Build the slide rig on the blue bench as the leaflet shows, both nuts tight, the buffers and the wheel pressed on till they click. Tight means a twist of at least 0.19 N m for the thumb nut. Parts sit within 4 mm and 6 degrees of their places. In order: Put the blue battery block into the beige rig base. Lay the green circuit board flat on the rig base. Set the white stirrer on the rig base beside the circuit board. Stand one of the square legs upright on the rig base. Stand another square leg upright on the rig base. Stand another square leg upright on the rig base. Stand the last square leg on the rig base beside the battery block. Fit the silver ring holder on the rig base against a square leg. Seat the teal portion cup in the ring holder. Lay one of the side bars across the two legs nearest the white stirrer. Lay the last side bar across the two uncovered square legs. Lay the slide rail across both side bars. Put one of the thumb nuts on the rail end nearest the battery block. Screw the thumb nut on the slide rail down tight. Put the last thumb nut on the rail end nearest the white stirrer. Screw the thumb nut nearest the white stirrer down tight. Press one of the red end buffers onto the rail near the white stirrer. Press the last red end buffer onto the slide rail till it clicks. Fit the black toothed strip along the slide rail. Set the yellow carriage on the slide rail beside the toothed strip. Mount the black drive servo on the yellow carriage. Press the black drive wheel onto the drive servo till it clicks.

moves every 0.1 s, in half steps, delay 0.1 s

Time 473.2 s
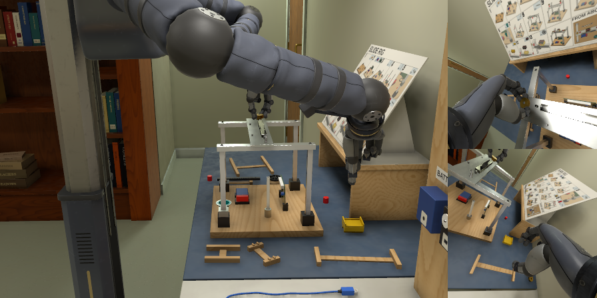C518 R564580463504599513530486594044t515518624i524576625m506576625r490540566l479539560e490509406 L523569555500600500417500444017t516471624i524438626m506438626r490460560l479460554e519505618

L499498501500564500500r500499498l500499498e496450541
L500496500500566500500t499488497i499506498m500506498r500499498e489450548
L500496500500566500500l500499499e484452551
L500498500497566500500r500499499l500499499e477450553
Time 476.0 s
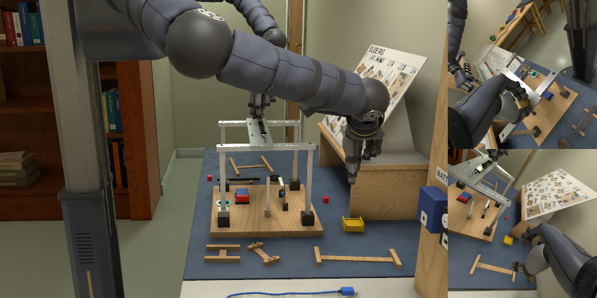C518 R564580464504599513530486594044t515518624i524576625m506576625r490540566l479539560e490509406 L523569555500600500549500587017t515470624i524439625m506438626r490458556l478458551e511484637

L500500497500566500500
L501498499501552499500
L499500501503536500500
L499498501500520500500
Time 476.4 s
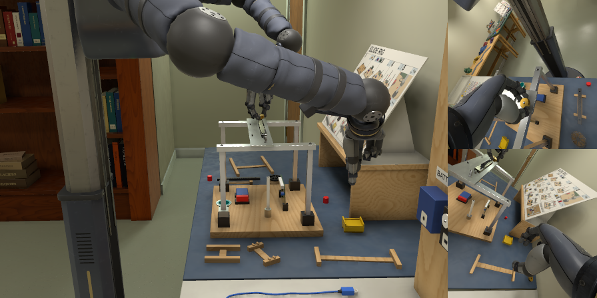C518 R564580463504599513530486594044t515518624i524576625m506576625r490540566l479539560e490509406 L523569555500600500581500559017t515470624i524439625m506438626r490458556l478458551e517485629

L499498501
hold
Lt498488497m500507497
hold
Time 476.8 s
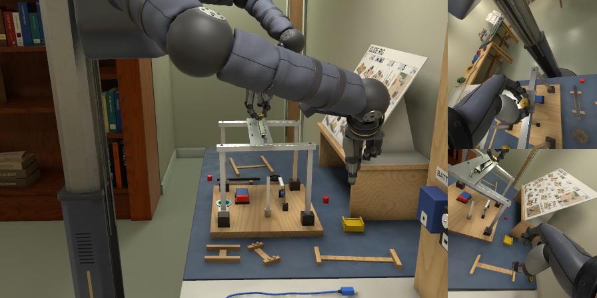C518 R564580464504599513530486594044t515518624i524576625m506576625r490540566l479539560e490509406 L523569555500600500584500554017t515470624i524439625m506438626r490458556l478458551e517485629

hold
hold
hold
hold
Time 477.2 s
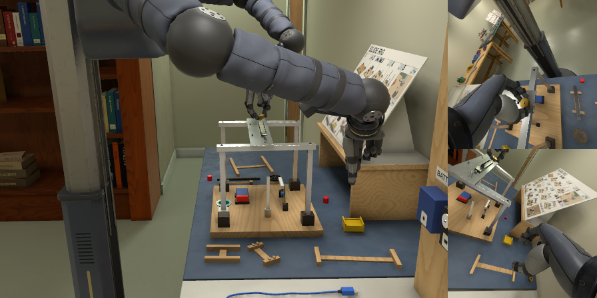C518 R564580464504599513530486594044t515518624i524576625m506576625r490540566l479539560e490509406 L523569555500600500584500554017t514470624i524439625m506438626r490458556l478458551e517485629

Lt500494498i499503499m500503498
Lt501500500i500499500m500501500
Lt500501500i500498500m500499500
Lt500502500i500497500m500497500
Lt499503500i500497500m500496500
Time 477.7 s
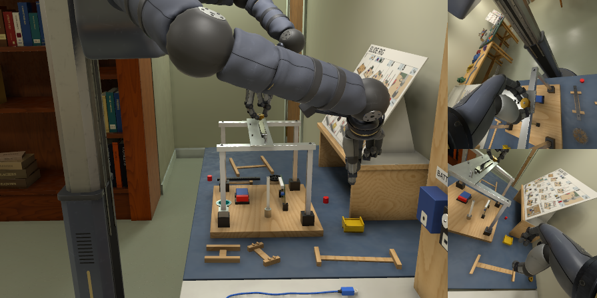C518 R564580464504599513530486594044t515518624i524576625m506576625r490540566l479539560e490509406 L523569555500600500584500554021t514472624i524436625m506437626r490458556l478458551e517485629

L500498500t500506500i500494500m500493500r500501502l500501501
Lt500503500r500503503l501503503
Lt501501500r500501506l500502505
Lr500501504
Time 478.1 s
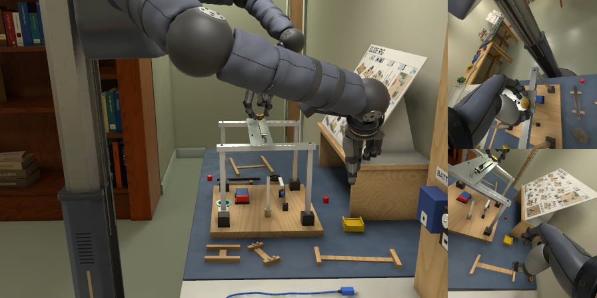C518 R564580464504599513530486594044t515518624i524576625m506576625r490540566l479539560e490509406 L523569555500600500584500554031t514476624i524431625m506430626r490460560l479461554e517485629

Lm500500499r500500503l500500502
L499496501r500500502l501500502
L499490501r500500502
L499490501500490500500r500500502l500500502
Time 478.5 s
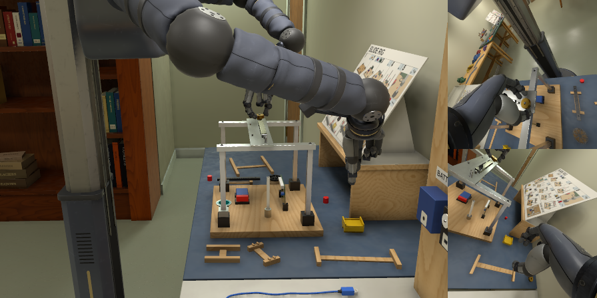C518 R564580464504599513530486594044t515518624i524576625m506576625r490540566l479539560e490509406 L523568555500600500584500554031t515476624i524430625m506430625r490460563l479461557e517484629

L499494499500470500500r500500502l500500502e486490523
L499498499500446500500r500500502e475488537
L500498500500422500500e463486550
L500500503500412500500l500500501e460478550
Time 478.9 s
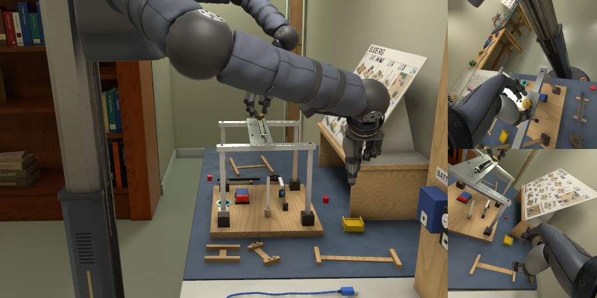C518 R564580463504599513530486594044t515518624i524576625m506576625r490540566l479539560e490509406 L523567555500600500557500582031t515476624i524430625m506430625r490460566l479461559e512482636

L500500503500416500500e467470537
L500500500500424500500e482460519
L500500497499438499500
L499500499499452499500e499462499
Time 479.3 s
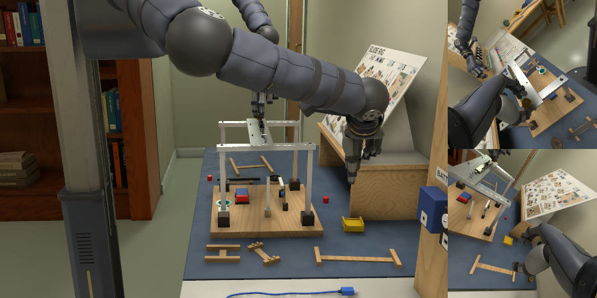C518 R564580464504599513530486594044t515518624i524576625m506576625r490540566l479539560e490509406 L523567556500600500504500600031t515476624i524430625m506430625r490460566l479461560e507474641

L499498499500460500500e492490509
L496498499500462503500e474534530
Re500504500 L497500500499456501500e457570542
L500502503501444499500
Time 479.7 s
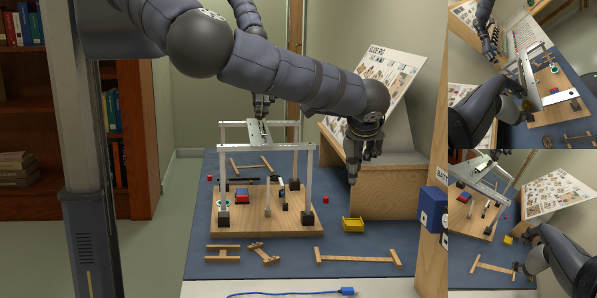C518 R564580463504599513530486594044t515518624i524576625m506576625r490540566l479539560e490509406 L522567555499600500474500596031t515476624i524430625m506430625r490460566l479461560e502479646

L503500503501434499500
L503500500501426499500
L501500499501414499500
L503500497500406497500e505572474
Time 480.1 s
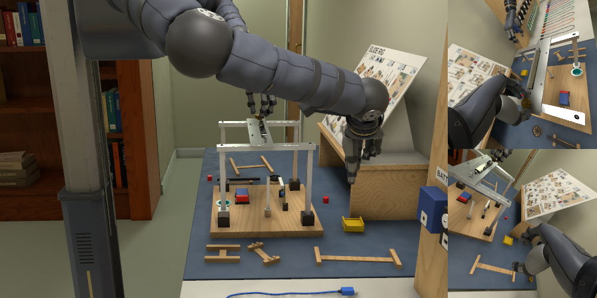C518 R564580464504599513530486594044t515518624i524576625m506576625r490540566l479539560e490509406 L522567555499600501426499568031t515476624i524430625m506430625r490460566l479461560e495497649

L501500499499404499500e526570453
L501500499500404500500e540572436
L501500499501402499500e547570420
L500500497503408500500e544560415
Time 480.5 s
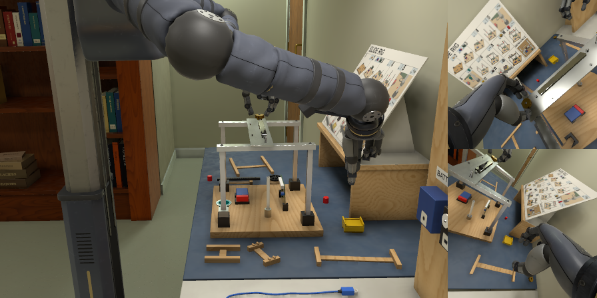C518 R564580464504599513530486594044t515518624i524576625m506576625r490540566l479539560e490509406 L523567555500600499400500501031t515476624i524430625m506430625r490460566l479461560e502511637

L497502497503422500500e531554422
L497502497503432500500e529540430
L497502497501438501500e558480431
L499500499503446503500e578430434
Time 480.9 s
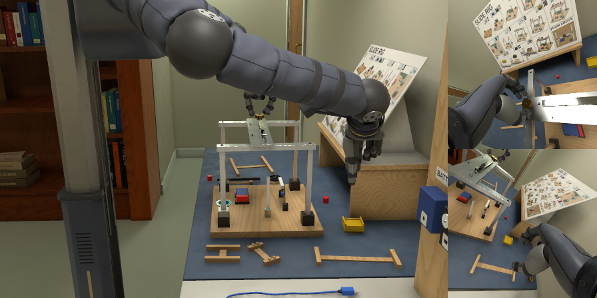C518 R564580464504599513530486594044t515518624i524576625m506576625r490540566l479539560e490509406 L523567555500600498414500449031t515476624i524430625m506430625r490460566l479461560e511517622

L501500501504462501500e560432450
L500508503503482503500e532462473
L499510501e515480487
L499506501501500501500e508486491
